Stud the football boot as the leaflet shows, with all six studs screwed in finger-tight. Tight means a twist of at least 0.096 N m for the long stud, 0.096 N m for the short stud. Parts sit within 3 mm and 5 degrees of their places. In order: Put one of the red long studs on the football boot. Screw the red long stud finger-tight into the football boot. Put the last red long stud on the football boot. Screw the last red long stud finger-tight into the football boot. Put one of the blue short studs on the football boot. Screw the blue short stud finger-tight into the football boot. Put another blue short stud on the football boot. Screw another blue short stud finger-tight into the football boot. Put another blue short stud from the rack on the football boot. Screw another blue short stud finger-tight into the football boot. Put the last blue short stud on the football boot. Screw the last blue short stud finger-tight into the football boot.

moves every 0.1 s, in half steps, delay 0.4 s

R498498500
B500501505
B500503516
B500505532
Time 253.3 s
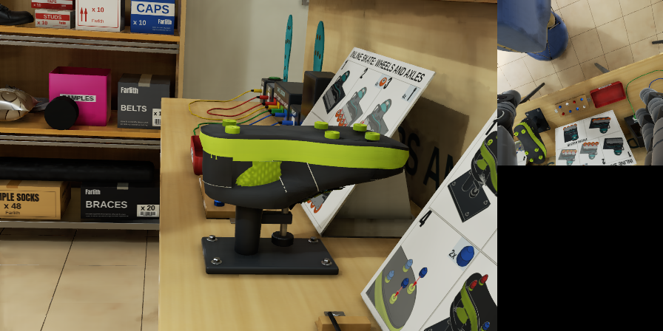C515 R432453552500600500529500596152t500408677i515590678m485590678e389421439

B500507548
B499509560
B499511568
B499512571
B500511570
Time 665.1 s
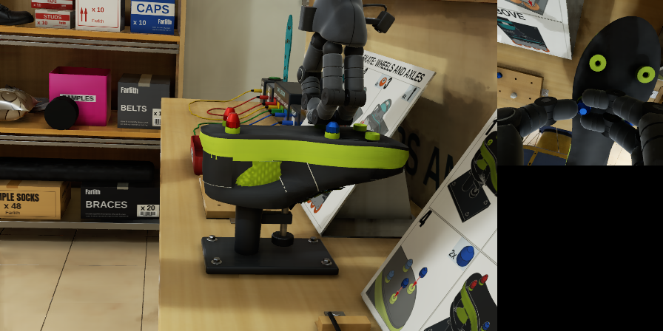C515 R527540470495600508525509404003t500486659i515511660m485512660e458445377

R500496500500540500500e505508494
R500496500500538500500
R498496499500538500500
R498496499500540500500
R498496499500540500500
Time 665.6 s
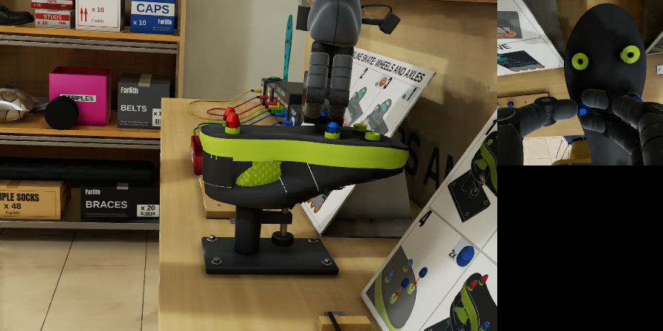C515 R528540470498600509489508401003t500486659i515511660m485512660e460448374

R498496499500540500500
R498496499500540500500e504504497
R498496499500538500500e487486507
R498496499500538500500e485482508
R498496499500540500500
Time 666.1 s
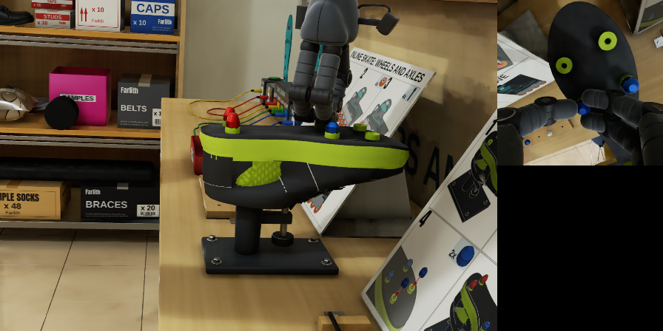C515 R528540470501600509455509411003t500486659i515511660m485512660e461450371

R498498499500540500500
R498498499500540500500
R498496499498540499500
R498498499500538500500
R498498499500538500500e492490507
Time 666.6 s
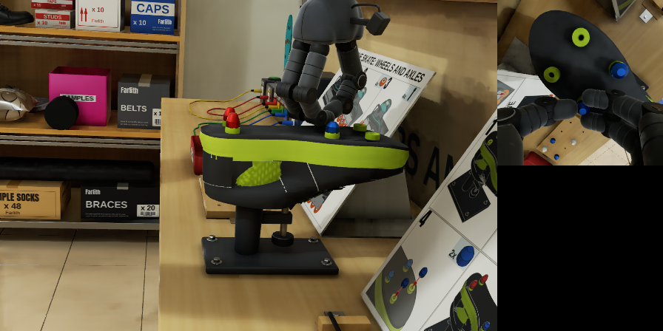C515 R528540470504600508426509433003t500486659i515511660m485512660e460448372

R496498498499540502500e481478515
R496498498497540501500
R498498499500538500500
R498498499500538500500
R496498498500540500500e504502504
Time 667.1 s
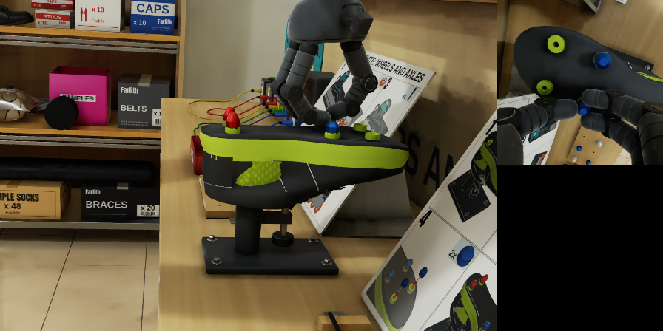C515 R529540469507600506407508464003t500486659i515511660m485512660e460449372

R496498500500540500500
R496498498500540500500e488486514
R496498498500538500500e484480519
R496498498498538499500
R496498498500540500500
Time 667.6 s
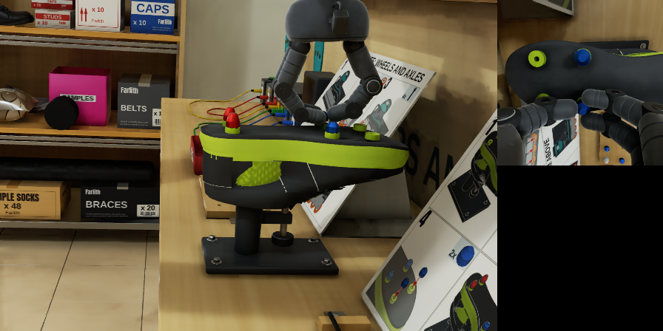C515 R528540469508600503400508500003t500486659i515511660m485512660e459447374

R496498498500540500500
R496498500500538500500
R496498500500534500500e504500509
R496498500500528500500e491488513
R496498500498520499500e486484515
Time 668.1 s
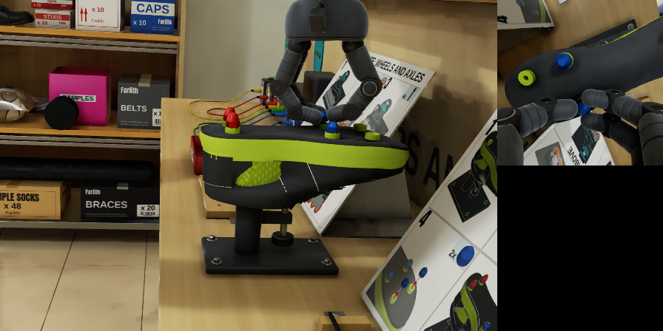C515 R528540468508600500407508535003t500486659i515511660m485512660e458445377

R496498500500512500500e488488510
R496498500500506500500
hold
hold
R497498501500500500500
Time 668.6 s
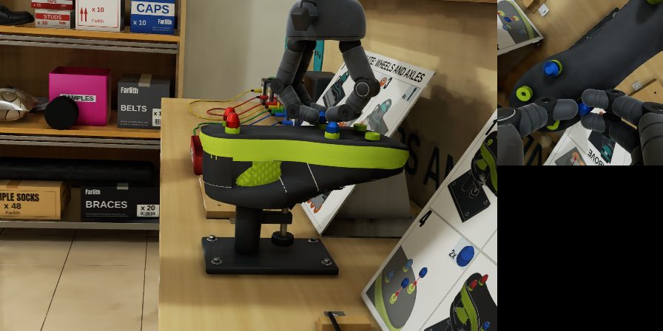C515 R528540468508600498419508558003t500486659i515511660m485512660e457443380

hold
hold
hold
R497498501500500500500
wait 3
Rt500504497i500497499
Rt500502499i500499500m500498499
R497498501500498500500t500499500i500501500m500501500
Rt500498500i500502500m500502500
Rt500497500i500503500m500503500
Rt500496500i500504500m500504500
Rt500495500i500507500m500507500
Ri500507500m500507500
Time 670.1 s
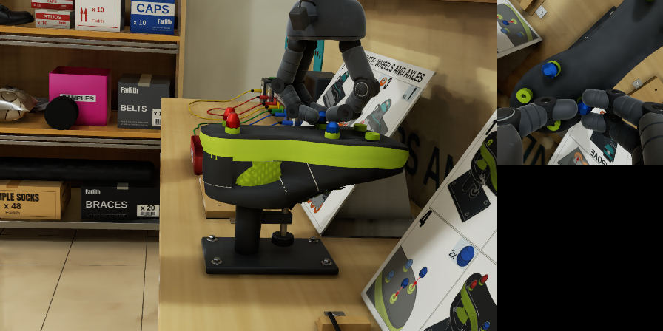C515 R528540468508600498420508560005t500485659i515512660m485513660e456442380

R496498503
Ri500502500m500501500
hold
R497496501i500499500
R497494501m500499500
R496490503499500502500
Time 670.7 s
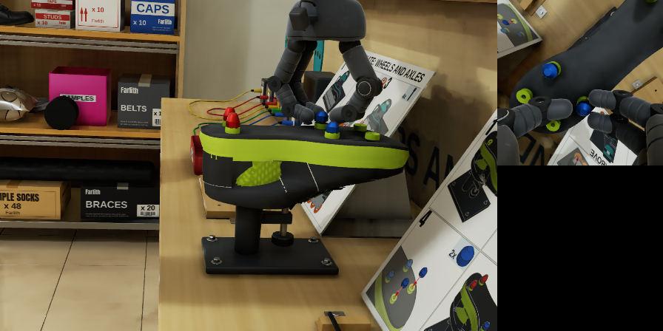C515 R528540468508600498420508560019t500479659i515520660m485521660e456442380

R496486503500500504500
R498482504502500505500
R499480502502500505500
R497478501502500505500
R496476503
R498478504501500503500
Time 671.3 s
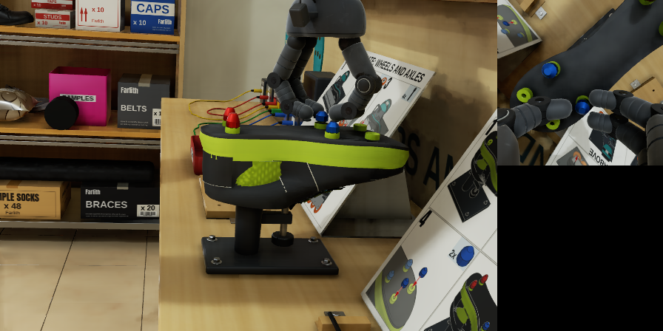C515 R528539468506600498420506560018t500479659i515519660m485520660e456442381

R498482504502500505500
R499486502
R500488500
R497492501499500502500
hold
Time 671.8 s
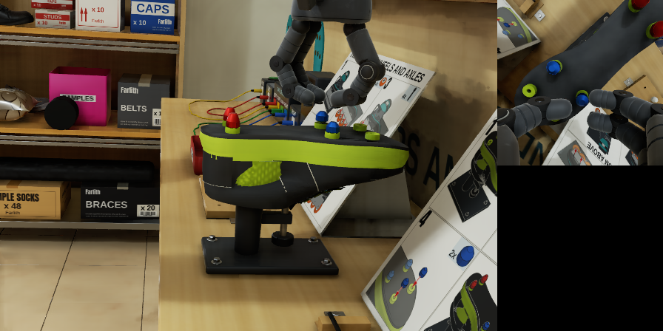C515 R528534468502600500420502560018t500479659i515519660m485520660e455441382

hold
hold
Rt500500501i500501501
Rt500491509i500509508m500509508
Rt500469519i500533519m500532519
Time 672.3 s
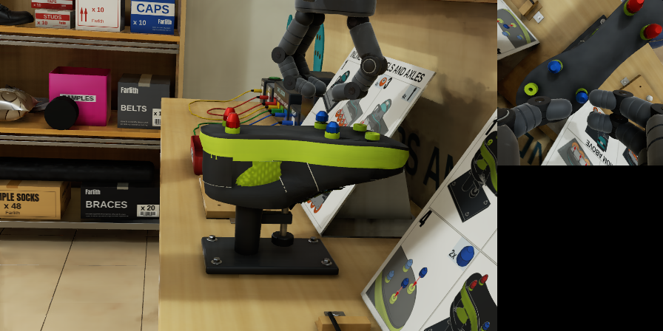C515 R528532468500600500420500560018t500479659i515519660m485520660e455440383

Rt500446519i500552519m500552519
Rt500442509i500559509m500559509
Rt500462500
Rt500479496i500521497m500522497
Ri500507498m500507498
hold
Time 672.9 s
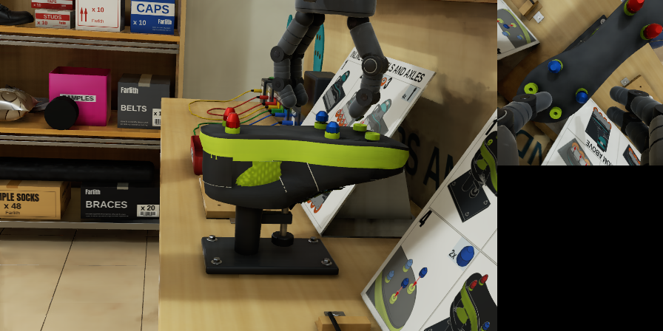C515 R528532468500600500420500560098t500439680i515559681m485559681e455440383

R496498503500498500500t500505500i500496500m500495500
R496496503500494500500t500512500i500489500m500489500
R499496502500486500500t500511500i500489500m500489500
R499496502500478500500t500510499i500490499m500490499
R499498502500468500500t500507499i500490499m500490499e493492505
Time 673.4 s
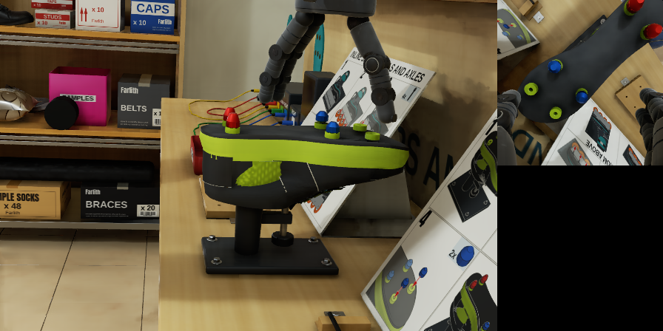C515 R528532468500600500420500559152t500408677i515590678m485590678e455440383

R499498502501456498500t500506500i500489500m500490500
R498496504501444498500t500506500i500488500m500489500
R498498504500430500500t500507500i500488500m500488500
R498498504500420500500t500507500i500489500m500489500e482484518
R498498504500416500500t500508500i500488500m500488500e495496506
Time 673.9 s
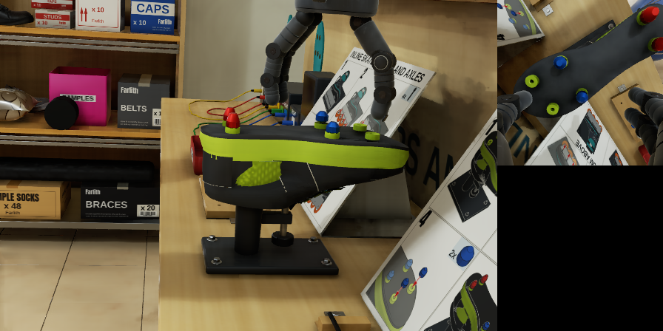C515 R528532468499600500409499542125t500425677i515572678m485572678e454439384

R496498503501414498500t500508500i500488500m500488500
R498500504501414498500t500509500i500488500m500488500e499500502
R497498505498414499500t500509500i500488500m500488500e507506499
R496496507498414499500t500509500i500488500m500488500
R496498503500416500500t500509500i500488500m500488500e508506497
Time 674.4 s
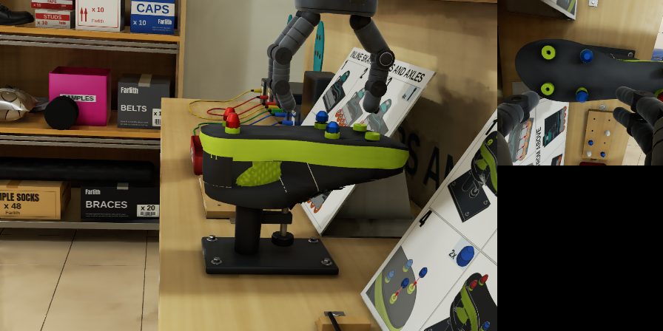C515 R528532469499600500403499475098t500435677i515555678m485556678e450436387

R495498502500416500500t500510500i500488500m500488500e505506494
R496498500500414500500t500512500i500488500m500488500
R495496502500414500500t500512500i500488500m500488500e503502499
R494496504500416500500t500512500i500488500m500488500
R497498501500424500500t500512500i500494500m500494500e504502497
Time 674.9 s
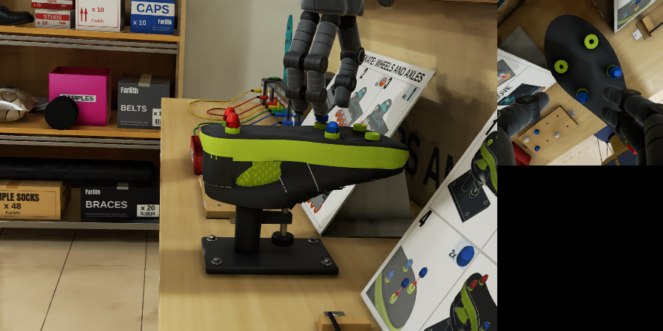C515 R528532470500600500450500414067t500448677i515537678m485538678e450436388

R496498503500434500500t500513500i500495500m500495500e513510491
R496502503500446500500t500513500
R497508501500458500500t500502499i500497499m500497499
R496506503500466500500t500503499i500496499m500495499
R497506501500470500500t500502500i500499500m500499500
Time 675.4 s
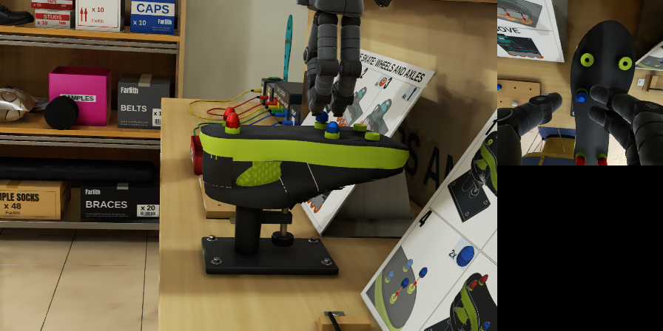C515 R528532470500600500522500402033t500467677i515522678m485523678e449435388

R497508501500476500500t500506499i500498499m500498499
R496508503501482498500t500508498i500497499m500497499
R498506504501488498500t500500501i500501500m500501500e513512491
R498504504500494500500t500501500i500499500m500499500e521518488
R499504502t500498501i500503501m500503501
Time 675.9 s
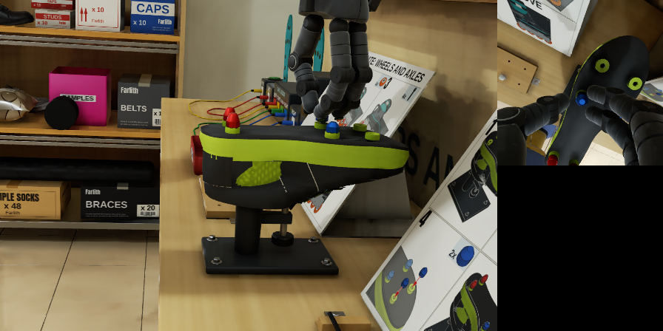C515 R527534470499600500554500416021t500475676i515519678m485519678e450436387

R497502501e519516489
hold
hold
hold
Rm500499500
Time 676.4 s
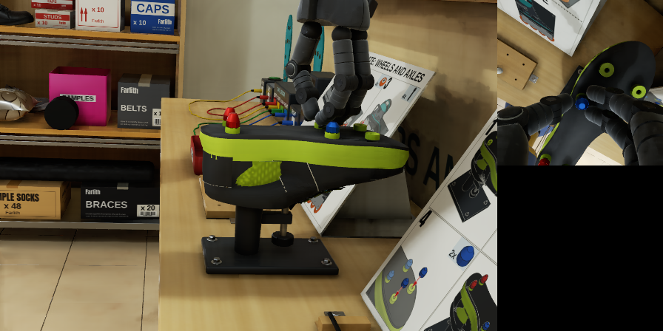C515 R528536470500600500561500420017t500479676i515518677m485518677e452438385

R497498501t500504500i500496500m500496500
R496500500500502500500
R498500499500512500500t500504500i500495500m500495500
R500498500500526500500t500504500i500495500m500495500
R499496502500544500500t500504500i500495500m500495500
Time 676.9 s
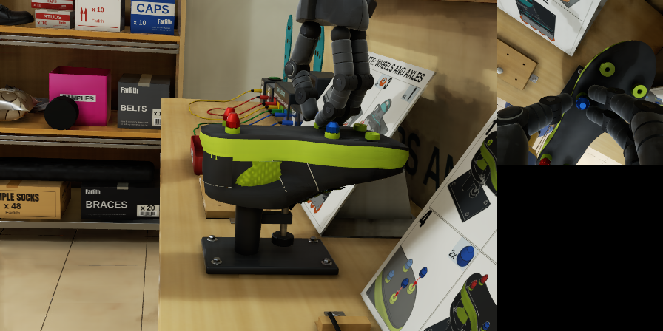C515 R527536470500600500561500420019t500478676i515520678m485519678e453439384

R498496504500560500500t500499500i500495500m500495500
R499498502498580499500t500501500i500499500m500499500
R499498502498594499500t500504499i500499499m500498499
R499498502500602500500t500507497i500497498m500496498e525522490
R500498500500604500500t500508497
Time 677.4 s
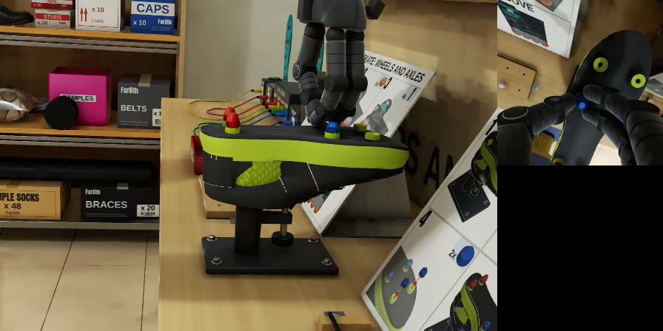C515 R527536470500600500540501408007t500483677i515513678m485513678e455441383

R500498500500602500500i500496498m500495498
R500498500500600500500i500496499e523522494
R500496500500596500500
R498496499499592502500e504502502
R498498499499594502500e496494504
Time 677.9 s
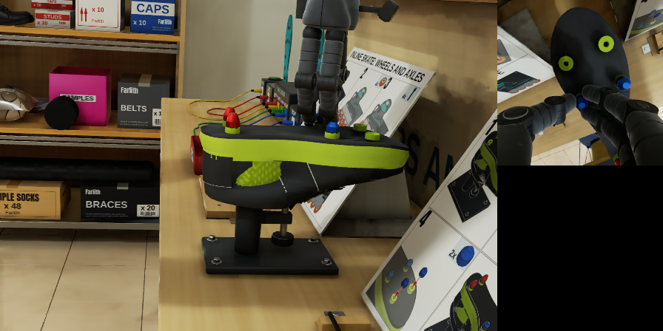C515 R528537469500600500455500411005t500484676i515512677m485512678e461446380

R498496499498598499500
R496496498500598500500e510512494
R496498498500594500500e496496500
R496496498500590500500e496494500
R496496500500594500500
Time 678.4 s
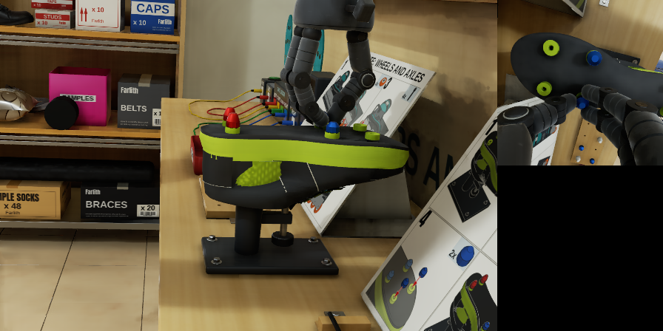C515 R528537469500600500402500478005t500484676i515511678m485512678e463448379

R496496500500596500500e506506496
R496496500500592500500e493492505
R495496502498590499500
R495496502500590500500e511512496
R495496502500590500500e500500500
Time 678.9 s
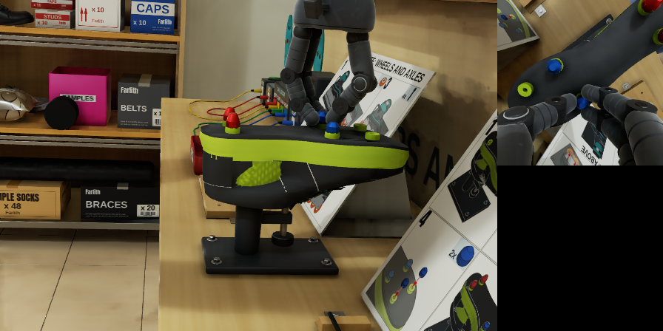C515 R528537468500600501420499561004t500485676i515511678m485512678e464449378

R495496502500590500500e494494504
R495496502500594500500
R495498502500594500500e506506496
R496498503500592500500e494492504
R496496504500586500500e489488508
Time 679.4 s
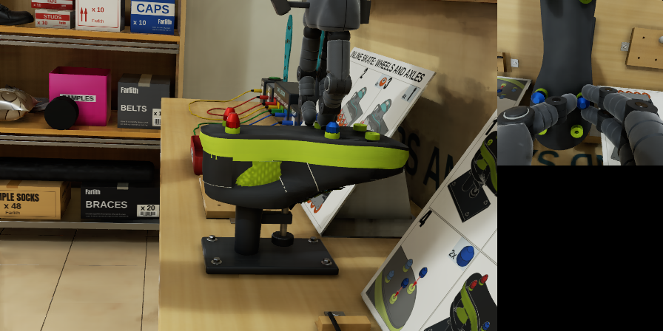C515 R527536468500600500491500600004t500485676i515511678m485512678e463448378

R496498503500578500500e479480512
R498498504500566500500e472474515
R498496504500548500500
R498498504500530500500e501500498
R499498502500514500500
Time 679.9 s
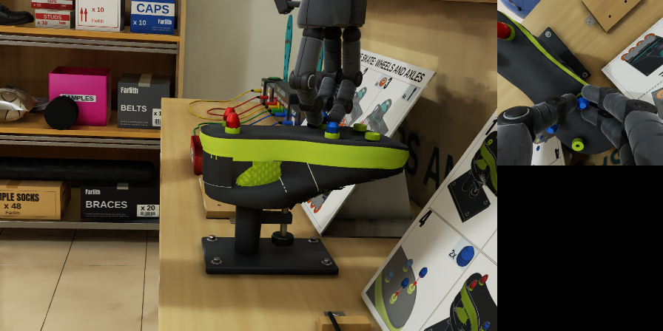C515 R527537469500600500567500574004t500485676i515511678m485512678e461447379

hold
hold
Rt500504499i500498499m500497499
Rt500501500i500499500m500499500
Rt500499500i500501500m500501500
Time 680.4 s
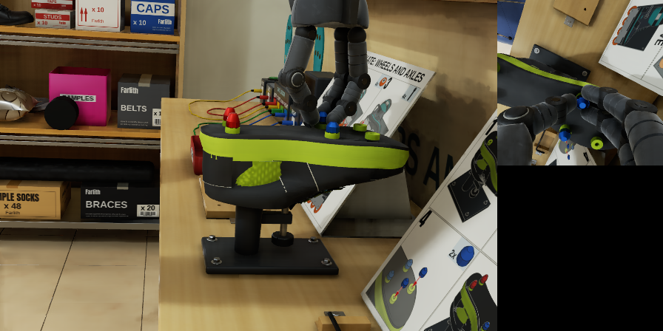C515 R527537469500600500587500549004t500485676i515511678m485512678e458443381

Rt500498500i500503500m500503500
Rt500496500i500504500m500504500
Ri500504500
Ri500503500
Rt500501500i500502500
R496496503500496500500i500501500
R497496501500484500500t500501500i500502500m500502500
R497496501501468498500i500502500
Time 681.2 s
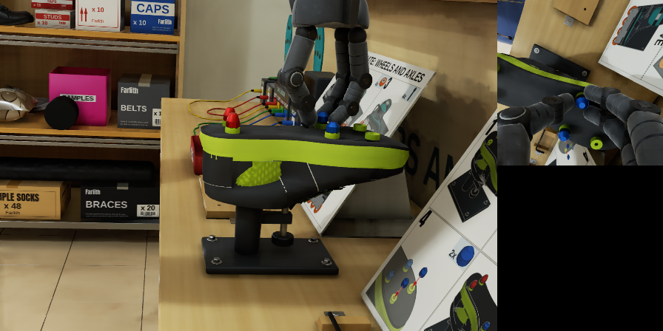C515 R527537469500600500587500550012t500480677i515515678m485516678e458443381

R497498501501450498500t500499500e490492502
R498498499500434500500
R500496500500416500500e482484513
R500496500500404500500
R499496502500396500500e477478515
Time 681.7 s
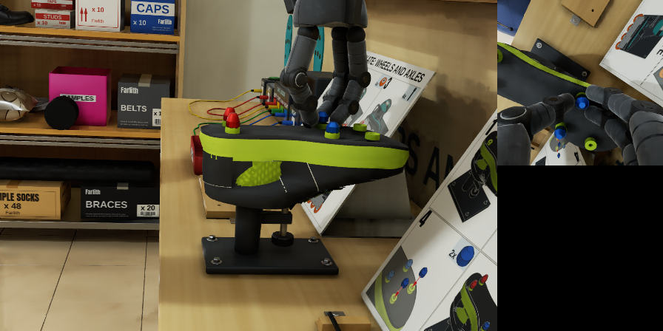C515 R527537469500600500578500563014t500481677i515517678m485518678e457443381

R499498502500396500500
R501498503501398498500e475478519
R502498501501398498500
R500496500501396498500
R499496502500396500500e474478525
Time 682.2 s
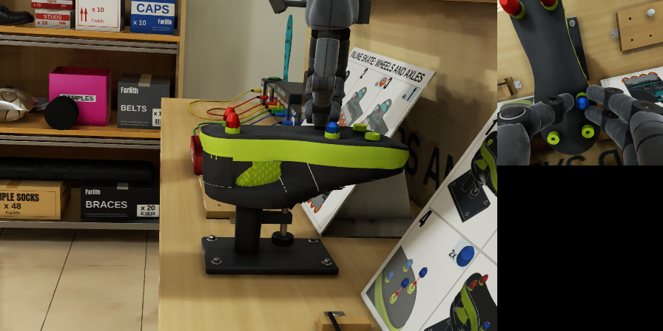C515 R527536468499600500506500600015t500480677i515518678m485518678e452438384

R500496504500396500500
R499496506501396498500
R498498504501398498500e473480527
R499498502501398498500
R497496505501398498500
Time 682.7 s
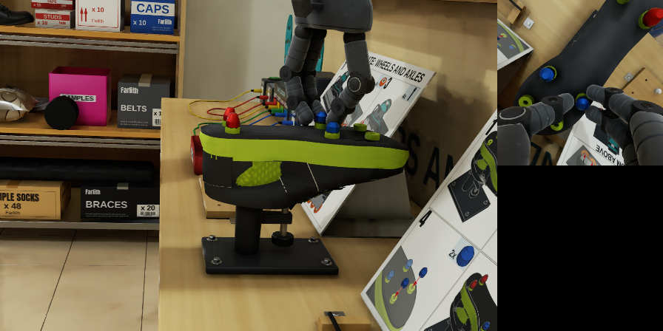C515 R528537468499600500423499563015t500480677i515518678m485518678e444432390

R496498503501398498500
R496498503500400500500e483490521
R496496503500400500500e495498511
R498496504501402498500e502500501
R496498503501402498500e504502497
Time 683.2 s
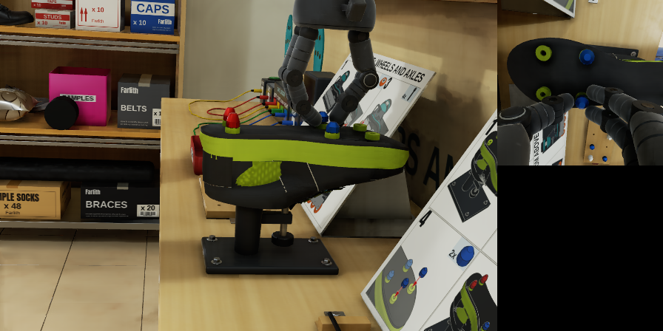C515 R528536469500600500403500475015t500480677i515518678m485518678e437426397

R496498504501402498500e504502500
R496498504500402500500e504502500
R496496503500402500500e504502500
R495496502500404500500e506502496
R496496500501414498500e513508487
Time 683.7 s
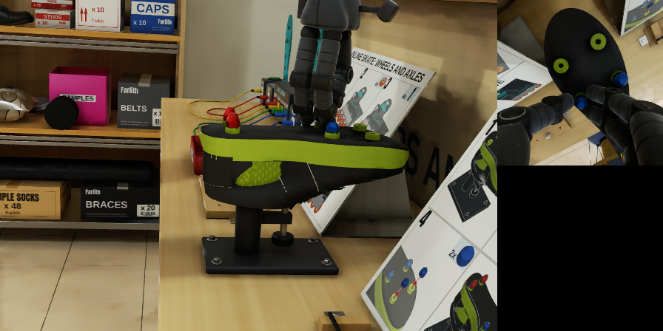C515 R528537469500600500461500408015t500480677i515518678m485518678e434424400

R497498501501426498500e526516475
R497500501500444500500e530520475
R496498503500462500500e527516482
R496496503498480499500e522514487
hold
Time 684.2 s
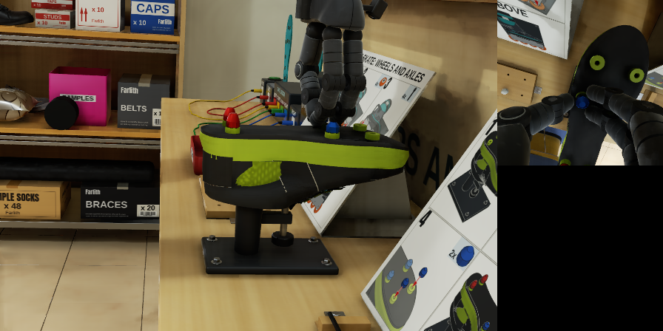C515 R527536470500600500543500410015t500480677i515518678m485518678e434424399

hold
hold
Rt500504500i500497500m500496500e512506495
R496498503t500505500i500496500m500495500
Rt500505500i500496500m500495500e517512488
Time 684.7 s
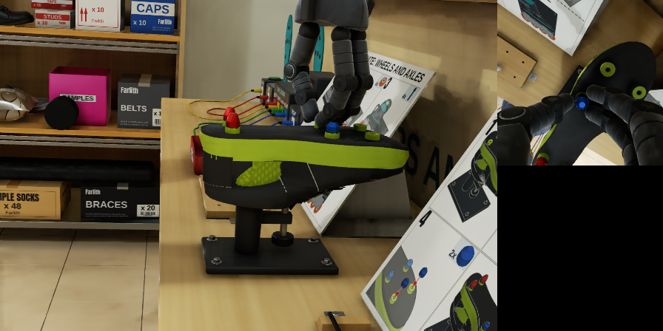C515 R527536470500600500563500423015t500480677i515518678m485518678e439428394

Rt500500499i500496500m500495500
Rt500499500i500500501m500494500
Ri500501500
Rt500501500i500499500m500499499
R496498503500510500500t500504499i500496499m500497498
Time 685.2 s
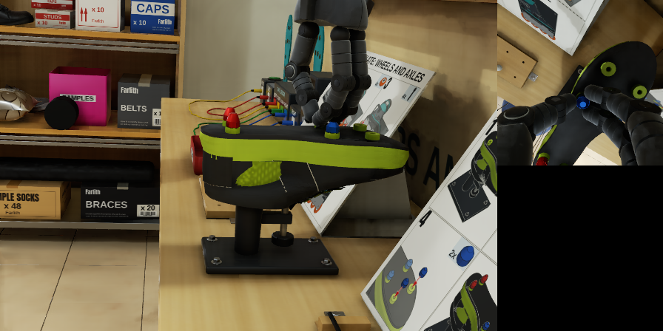C515 R527536470500600500563500422008t500484677i515515678m485514678e441429393

R499498502500524500500t500504498
R499498502500542500500t500504498i500496498m500496498
R499498502500560500500t500504498
R499498502500578500500m500496498
R499498502500592500500t500505498i500497499
R499496502500598500500t500506498i500496499m500496499e531524482
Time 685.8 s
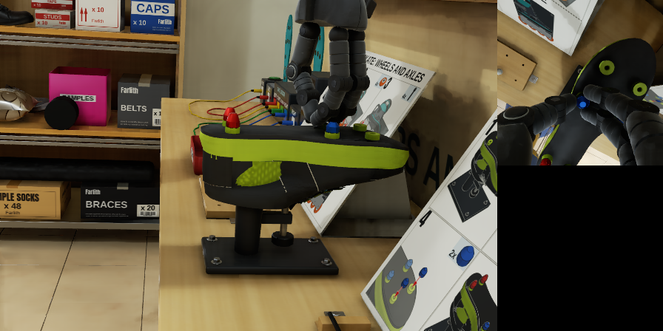C515 R527536470500600500557500418006t500484677i515513678m485512678e442430392

R500496500500602500500
R500496500499602502500m500496499
R500498500499600502500e531524487
R498498499500602500500
R498498499498602499500
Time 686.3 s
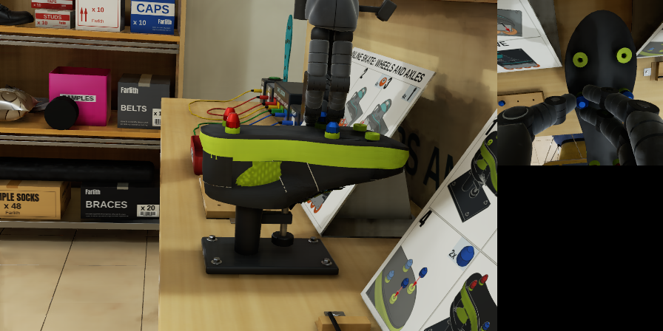C515 R528537470500600500488500401005t500484676i515512678m485511677e449435387

R498498499499602502500e525524490
R498498499499602502500
R496498498500602500500
R496496498500602500500e523520489
R496498498499600502500
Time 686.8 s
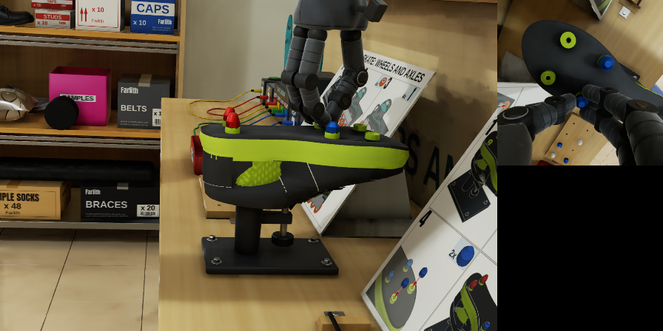C515 R528536469500600500413500451005t500484676i515512678m485510678e456442382

R496498500499600502500
R494498499500598500500e520520492
R494496499500592500500e505506498
R493496501499588502500
R493498501499588502500e496494504
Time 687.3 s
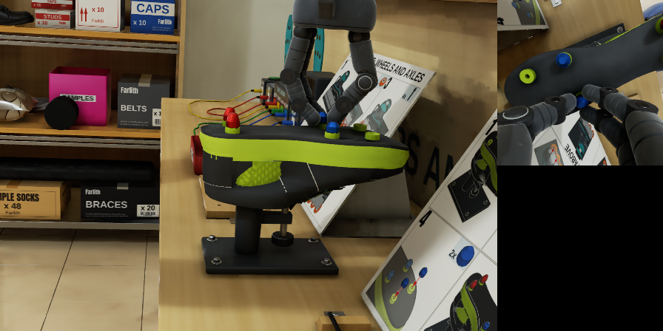C515 R528536469500600501408500540005t500484676i515512678m485510678e461447379

R493498501500590500500e490488506
R492496503498594499500
R494498504500596500500e513512496
R494498504500594500500e496496503
R494496504500588500500e490490506
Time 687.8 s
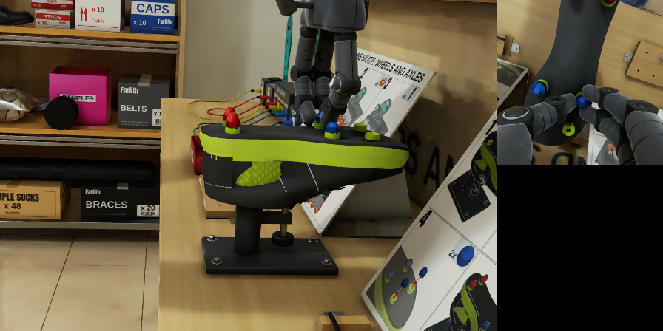C515 R527537468499600501470499595004t500485676i515512678m485511678e463449378

R495496506500578500500e483482512
R496498504502568501500e471472517
R496496504500552500500e478476513
R496496504500536500500e487488507
R496498503500518500500
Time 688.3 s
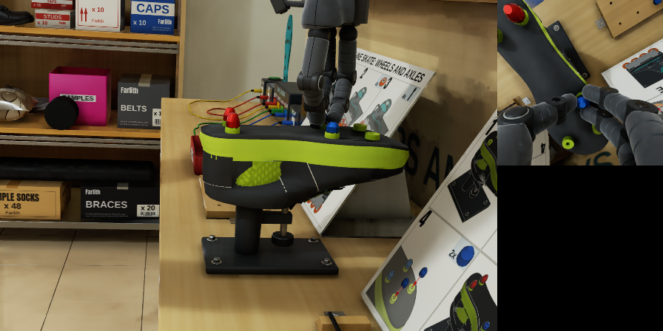C515 R527536468500600500552500586004t500485676i515512678m485511678e462447378

R496496503500506500500
hold
hold
Rt500505498i500497499
Rt500502500i500499500m500499500
